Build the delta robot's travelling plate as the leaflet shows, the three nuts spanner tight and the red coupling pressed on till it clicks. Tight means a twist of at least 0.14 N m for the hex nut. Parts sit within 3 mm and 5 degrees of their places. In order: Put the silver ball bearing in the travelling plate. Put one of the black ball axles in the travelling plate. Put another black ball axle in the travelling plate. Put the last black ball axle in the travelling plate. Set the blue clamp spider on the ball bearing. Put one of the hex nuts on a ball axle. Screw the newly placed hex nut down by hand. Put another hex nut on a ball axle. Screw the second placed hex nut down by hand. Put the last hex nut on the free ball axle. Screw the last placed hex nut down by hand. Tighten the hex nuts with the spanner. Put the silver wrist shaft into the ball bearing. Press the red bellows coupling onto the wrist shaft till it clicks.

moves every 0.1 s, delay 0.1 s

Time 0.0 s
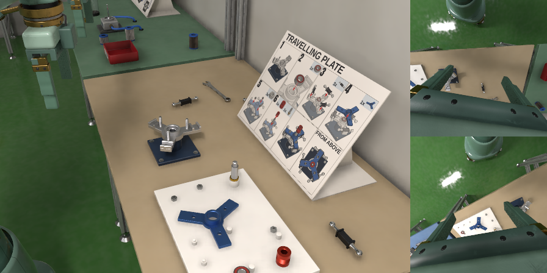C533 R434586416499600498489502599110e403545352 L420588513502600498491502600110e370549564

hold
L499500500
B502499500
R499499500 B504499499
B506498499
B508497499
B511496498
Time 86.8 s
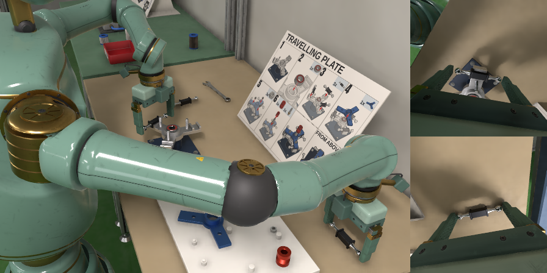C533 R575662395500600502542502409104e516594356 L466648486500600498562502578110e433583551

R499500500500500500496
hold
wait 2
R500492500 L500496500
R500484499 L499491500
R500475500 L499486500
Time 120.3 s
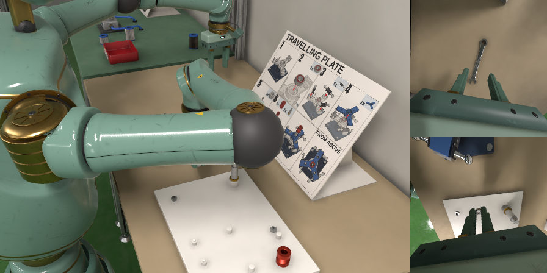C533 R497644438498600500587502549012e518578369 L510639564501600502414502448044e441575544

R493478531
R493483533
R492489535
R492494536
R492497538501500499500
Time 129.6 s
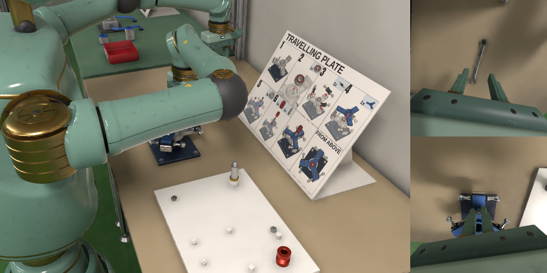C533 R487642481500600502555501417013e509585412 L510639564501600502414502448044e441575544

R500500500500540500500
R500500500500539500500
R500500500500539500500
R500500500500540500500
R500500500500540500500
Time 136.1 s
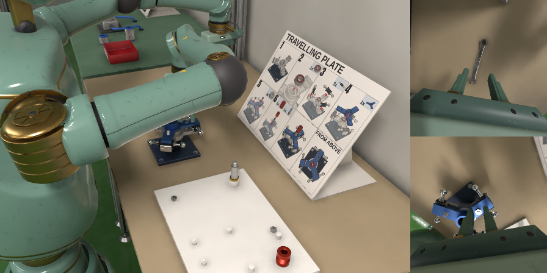C533 R488642480499600501600501498022e509577412 L510639564501600502414502448044e441575544

R499500500500500500496
hold
R500499500501500500496
hold
R500499499500500500497
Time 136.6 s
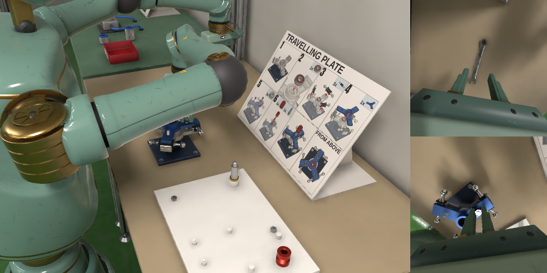C533 R488642480499600502600501498014e509577412 L510639564501600502414502448044e441575544

hold
R500500499500500500497
hold
hold
hold
hold
R499500500500500500497
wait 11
R500499499500509500500
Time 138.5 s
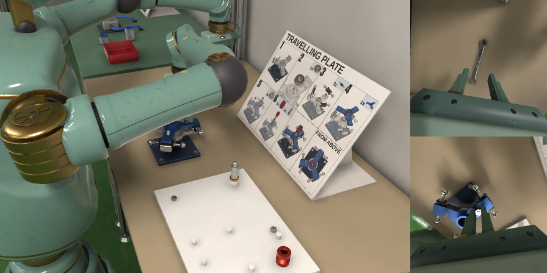C533 R488642480499600502600501498013e509577412 L510639564501600502414502448044e441575544

R500499500500525500500
R500499500500536500500
R499499500500540500500
R499499500500541500500
R499499500500541500500
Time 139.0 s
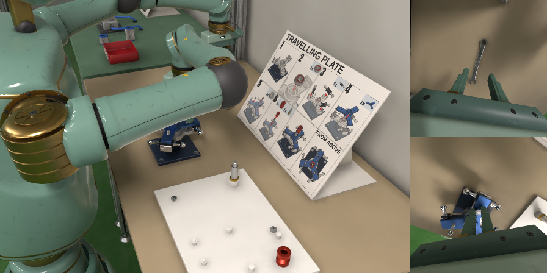C533 R488642481500600502585501448013e509579412 L510639564501600502414502448044e441575544

R500499499500541500500
R500499499500540500500
R500499499500540500500
R500499500500540500500
R499499500500541500500
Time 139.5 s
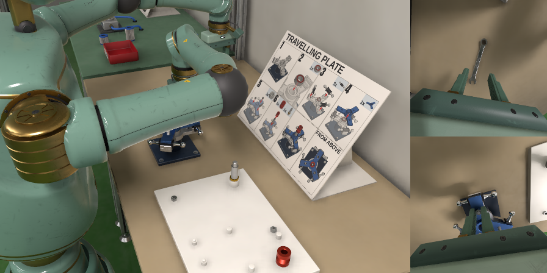C533 R487642481501600502520501402013e509583412 L510639564501600502414502448044e441575544

R500500500500541500500
R500500500500540500500
R500499499500541500500
R500499499500541500500
R500499499500541500500
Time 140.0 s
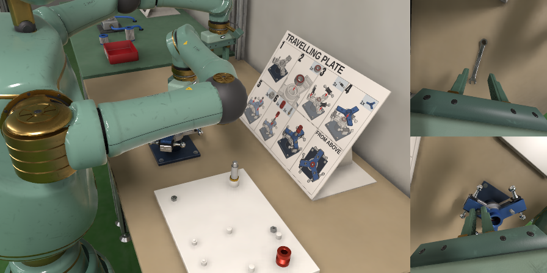C533 R487642482502600500454501411013e509587412 L510639564501600502414502448044e441575544

R500499499500541500500
R500499500500540500500
R500500500500540500500
R500500499500540500500
R500500499500541500500
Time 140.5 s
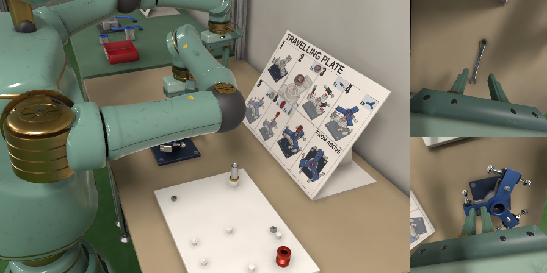C533 R488642482502600499404501473013e509593412 L510639564501600502414502448044e441575544

R500500499500532500500
R500499499500516500500
hold
hold
R500499499500500500509
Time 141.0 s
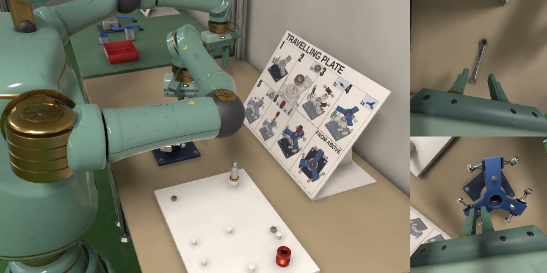C533 R488642482501600498400501503013e508595412 L510639564501600502414502448044e441575544

hold
hold
R499500500
hold
hold
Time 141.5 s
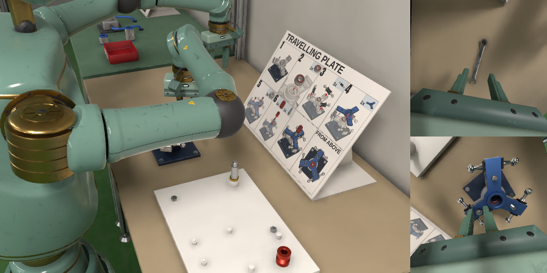C533 R488642482501600498400501503022e509595412 L510639564501600502414502448044e441575544

hold
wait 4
R499499500500493500500
R499499500500481500500
R499500500500472500500
R500500499500469500500
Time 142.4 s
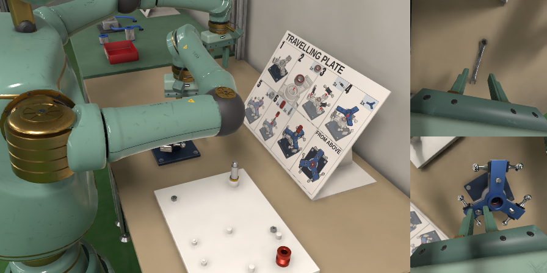C533 R488642482501600498401501485022e509594412 L510639564501600502414502448044e441575544

R500499499500468500500
R500499499500468500500
R499499500500469500500
R499499500500469500500
R500499500500469500500
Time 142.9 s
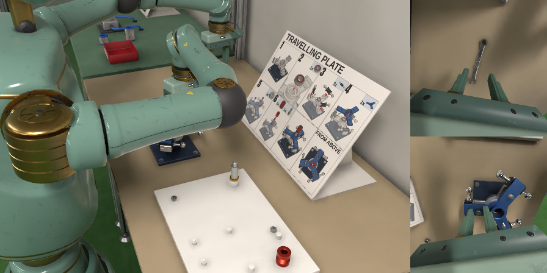C533 R487642482502600499426501433022e509589412 L510639564501600502414502448044e441575544

R500500499500468500500
R500500500500468500500
R499499500500469500500
R499499500500469500500
R500499499500469500500
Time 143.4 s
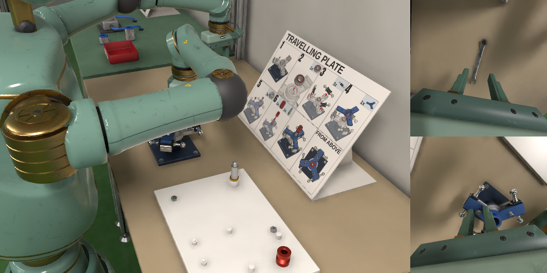C533 R487642481502600500475501403022e509585413 L510639564501600502414502448044e441575544

R500499499500469500500
R500499499501469500500
R500499500501468500500
R499500500500468500500
R499500500500469500500
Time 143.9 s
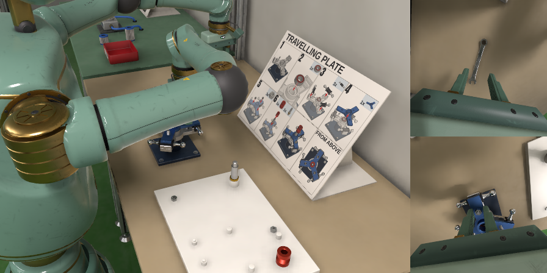C533 R487642481501600502538501408022e509581412 L510639564501600502414502448044e441575544

R499499500500469500500
R500499499500469500500
R500499500500469500500
R500499500500469500500
R499500500500468500500
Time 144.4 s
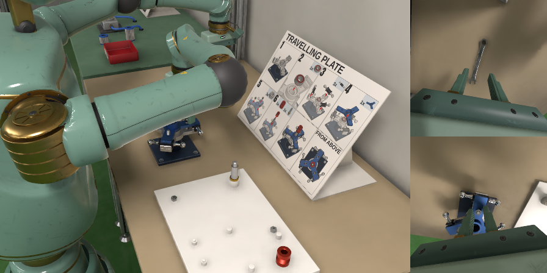C533 R488642481500600502579501439022e509578412 L510639564501600502414502448044e441575544

R499500499500468500500
R499499499500469500500
R500499499500469500500
R499500500500476500500
R500500500500488500500
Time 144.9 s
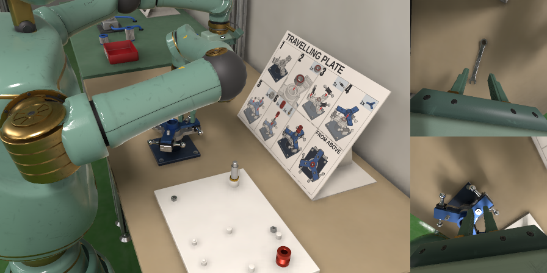C533 R488642480499600501600501495022e508575413 L510639564501600502414502448044e441575544

R500499500
hold
R499499500
hold
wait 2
R499500500501500500496
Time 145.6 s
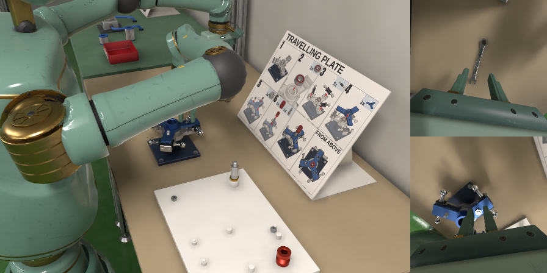C533 R488642480499600501600501497022e508574413 L510639564501600502414502448044e441575544

hold
R499499499500500500496
R500499499
R500499500500500500497
hold
R499499500500500500497
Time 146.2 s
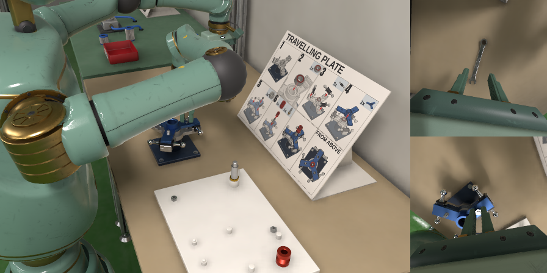C533 R488642480499600502600501497013e508575412 L510639564501600502414502448044e441575544

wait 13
R500499500500500500497
hold
hold
hold
hold
R500499500500509499500
R500500500500525499500
R500500500501536500500
R500500500501540500500
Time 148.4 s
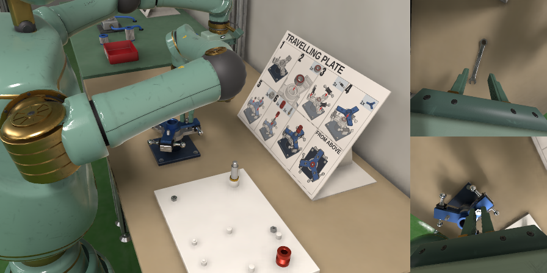C533 R488642480500600501598501481013e508575413 L510639564501600502414502448044e441575544

R500500499500541500500
R500500499500541500500
R500500499500540500500
R500500499500540500500
R500500499500541500500
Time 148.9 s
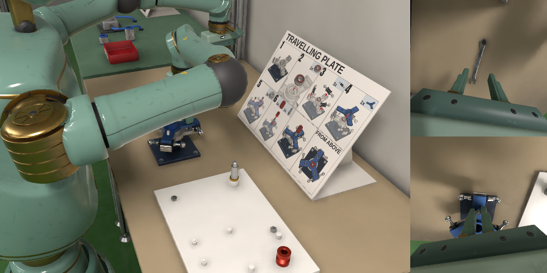C533 R487642481501600502554501416013e509579412 L510639564501600502414502448044e441575544

R499499499500541500500
R499499499500540500500
R499499499500540500500
R499499499500541500500
R499499499500541500500
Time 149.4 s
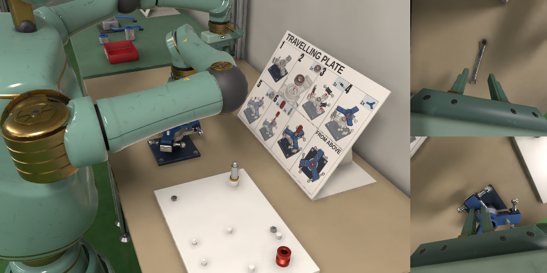C533 R487642481502600501489501401013e509582412 L510639564501600502414502448044e441575544

R499500499500540500500
R499500499500540500500
R499500499500540500500
R499499500500541501500
R499499500500540501500
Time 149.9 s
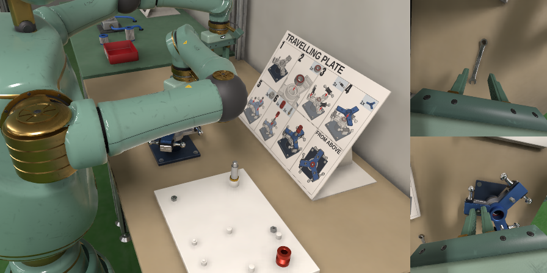C533 R487642482503600499424502435013e509586412 L510639564501600502414502448044e441575544

R499499500500540500500
R500499500500540500500
R500499500500532500500
R500499500501516500500
hold
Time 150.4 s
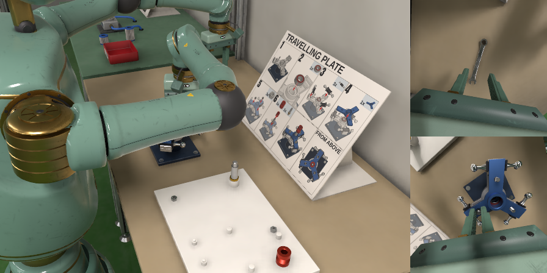C533 R488642482501600498400501499013e509591412 L510639564501600502414502448044e441575544

R499499500500500500500
hold
hold
R500499500500500500509
hold
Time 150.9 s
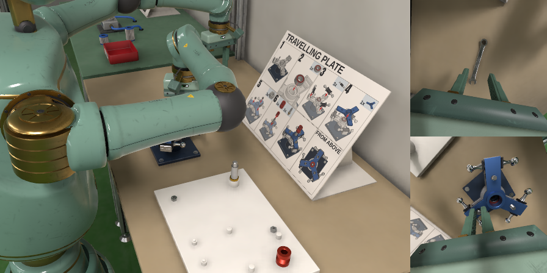C533 R488642482501600498400501503013e509591412 L510639564501600502414502448044e441575544

hold
R499500499
hold
hold
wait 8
R499499500500493500500
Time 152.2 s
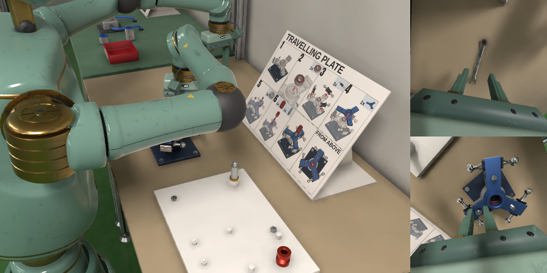C533 R488642482501600498400501503022e509591412 L510639564501600502414502448044e441575544

R499499500500481500500
R500500500500472500500
R500500500500469500500
R500499500500468500500
R499499499500468500500
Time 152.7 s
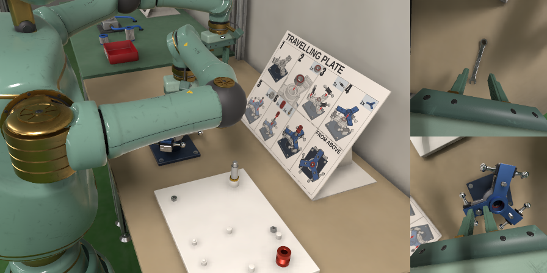C533 R488642482502600499407501462022e509588413 L510639564501600502414502448044e441575544

R499499499500469500500
R500499499500469500500
R500500500500469500500
R500499500500469500500
R499499499500469500500
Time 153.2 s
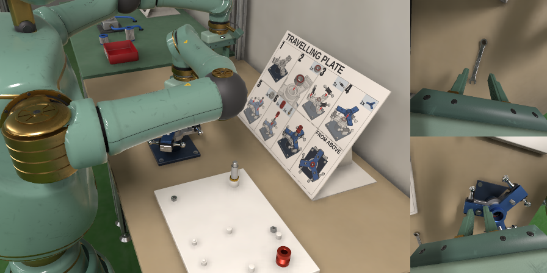C533 R487642482502600499439501421022e509584413 L510639564501600502414502448044e441575544

R499499499501469500500
R500499500501468500500
R500500500500468500500
R500500500500469500500
R500499500500469500500
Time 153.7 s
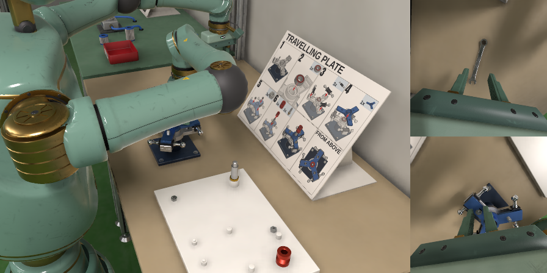C533 R487642481502600501493501400022e509581412 L510639564501600502414502448044e441575544

R499499499500469500500
R499499499500468500500
R499499500500469500500
R499500500500469500500
R500500500500469500500
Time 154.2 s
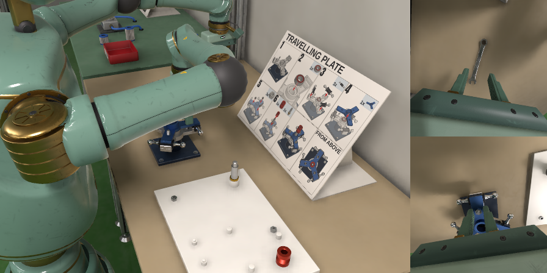C533 R487642481501600502553501415022e508577413 L510639564501600502414502448044e441575544

R500499499500469500500
R500499500500468500500
R499500499500468500500
R499500500500468500500
R499499500501469500500
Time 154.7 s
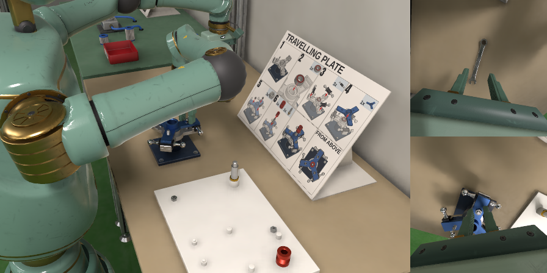C533 R488642480500600502589501454022e508575413 L510639564501600502414502448044e441575544

R499499500500469500500
R500499499500476500500
R500499499500488500500
hold
hold
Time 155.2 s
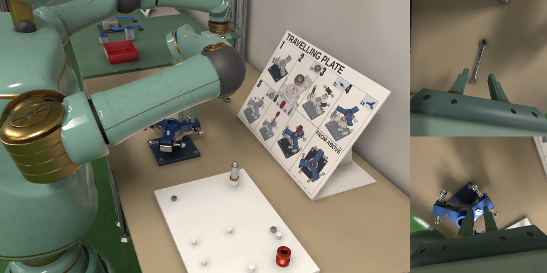C533 R488642480499600502600501497022e508573413 L510639564501600502414502448044e441575544

hold
R499500500
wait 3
R500499500500500500496
hold
R499499500500500500496
R499500500500500500496
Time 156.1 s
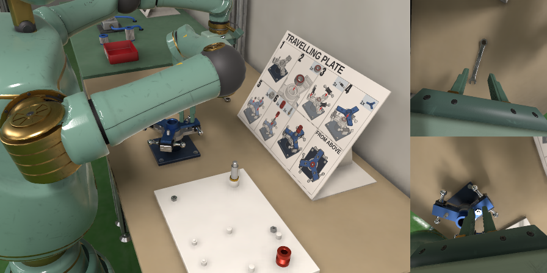C533 R488642480499600502600501497018e508573413 L510639564501600502414502448044e441575544

R499500499500500500496
R500500499500500500497
R499499499500500500497
hold
R499499499500500500497
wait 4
R500499500
hold
hold
hold
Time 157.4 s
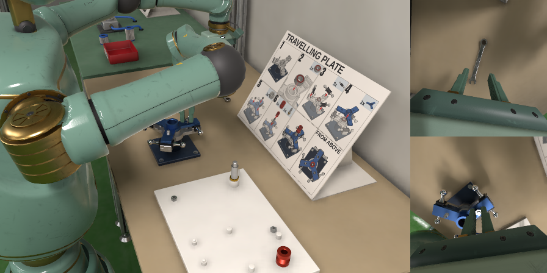C533 R488642481499600502600501497013e508573413 L510639564501600502414502448044e441575544

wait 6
R500499499500509500500
R500500499500525500500
R500500499500536499500
R500500499500540499500
R500500499500541500500
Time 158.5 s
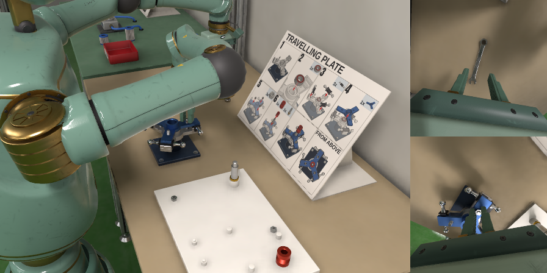C533 R488642481500600502592501460013e508574413 L510639564501600502414502448044e441575544

R500500499500541500500
R499499499500540500500
R499499500500540500500
R499499500500541500500
R499499499500540500500
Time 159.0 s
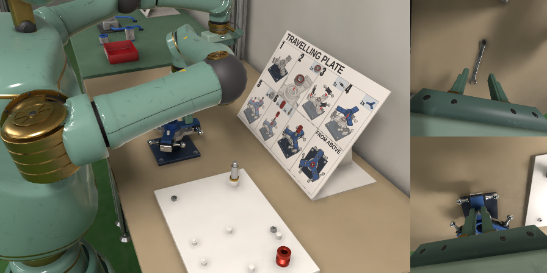C533 R487642481501600501540501408013e508577413 L510639564501600502414502448044e441575544

R499499499500541500500
R499499499500541500500
R499499499500540500500
R499499500500540500500
R499499500500541500500
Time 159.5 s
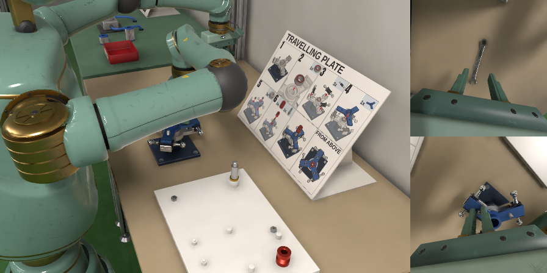C533 R487642481502600500467501406013e509580413 L510639564501600502414502448044e441575544

R499499500500541500500
R499499500500541500500
R500500500501540500500
R500500500501540500500
R499500500500540500500
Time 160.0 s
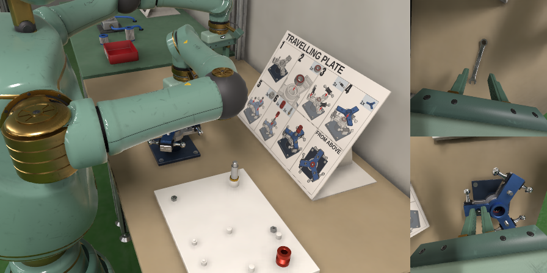C533 R488642482502600499412501453013e509584412 L510639564501600502414502448044e441575544

R499500500500541500500
R499500500500532500500
R500499500500515500500
hold
R500499500501500500500
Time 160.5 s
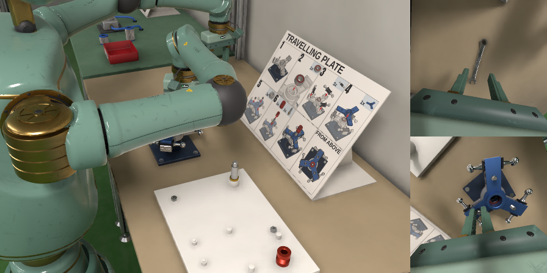C533 R488642482501600498400502503013e509588412 L510639564501600502414502448044e441575544

hold
hold
R500500500500500500508
hold
hold
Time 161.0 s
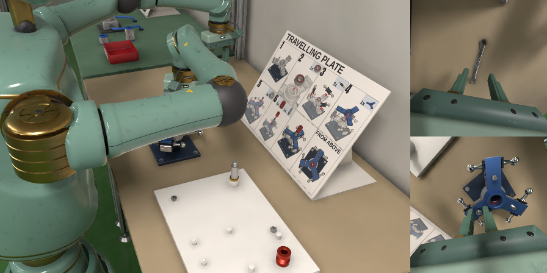C533 R488642482501600498400501503021e509588412 L510639564501600502414502448044e441575544

R499499499
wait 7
R499500500500493500500
R499500500500481500500
R499499500500472500500
R500499500500469500500
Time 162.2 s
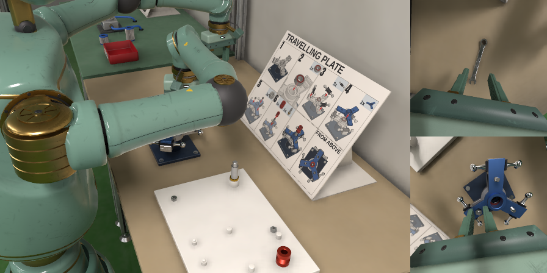C533 R488642482501600498400501491021e509587412 L510639564501600502414502448044e441575544

R500499499500468500500
R500499499500468500500
R499499500500468500500
R499500500500469500500
R500499500500469499500
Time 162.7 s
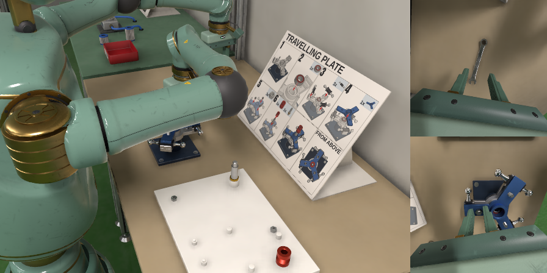C533 R487642482502600499422501437021e509583412 L510639564501600502414502448044e441575544

R500499500500469499500
R499500500500469500500
R499499500500468500500
R500499499500469500500
R500500499500469500500
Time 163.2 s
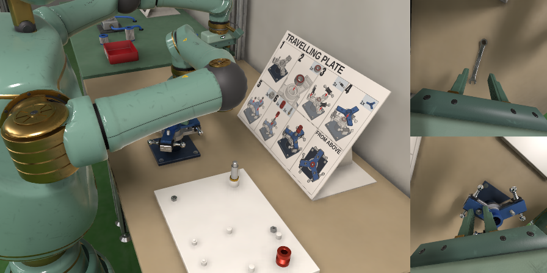C533 R487642482503600501469501405021e509580413 L510639564501600502414502448044e441575544

R500499500500469500500
R499499500500468500500
R499500500500468500500
R499500499500469500500
R500499499500469500500
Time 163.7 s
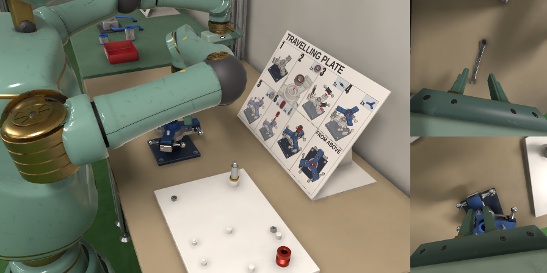C533 R487642481502600502527501404021e508577413 L510639564501600502414502448044e441575544

R500499500500468500500
R500499500500468500500
R500499500500469500500
R499499499500469500500
R499500500500469500500
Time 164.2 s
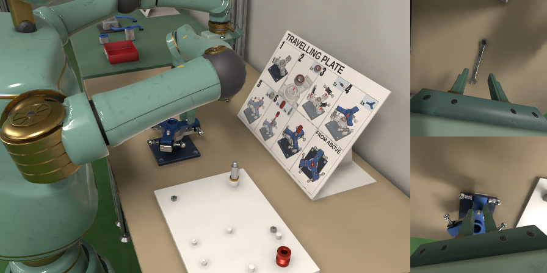C533 R488642481500600502575501434021e508574413 L510639564501600502414502448044e441575544

R499500500500469500500
R499499499500469500500
R499499499500468500500
R500499500500475500500
R500500500500488500500
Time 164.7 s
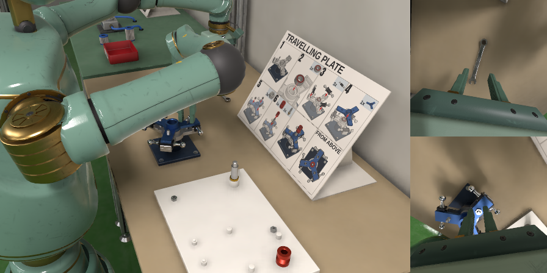C533 R488642480499600502599501486021e507572413 L510639564501600502414502448044e441575544

hold
hold
hold
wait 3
R499499500500500500496
hold
